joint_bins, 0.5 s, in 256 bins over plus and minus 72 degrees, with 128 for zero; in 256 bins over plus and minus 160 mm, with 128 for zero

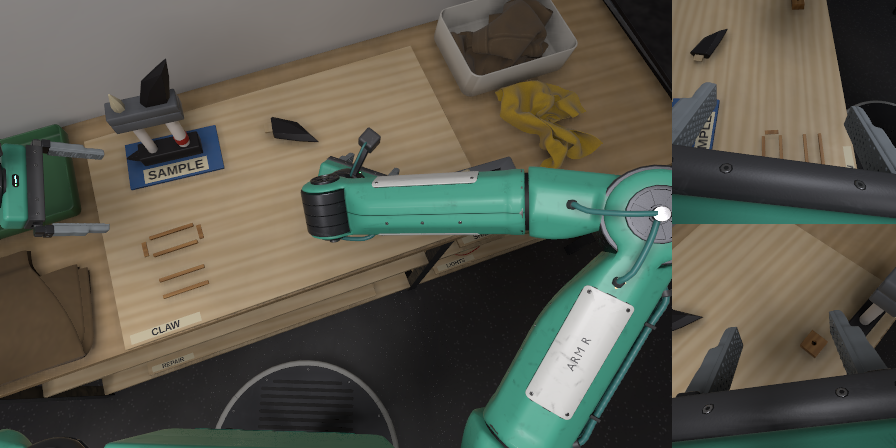R joints 120 27 -115 121 -114 90 112, 579 -138 268, 65 -33 -69, -37 -92 10, 75. L joints 54 78 -31 118 124 -70 137, 487 292 346, 23 -76 -61, -97 -20 -12, 110. Torso joints 605. Base. Camera 213 -83 1002, 33 1 -94, 3 -100 0

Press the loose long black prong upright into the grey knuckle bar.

120 127 130 111 122 87 77 166 128 128 128 128 128 128 128 255 128 128 128 128
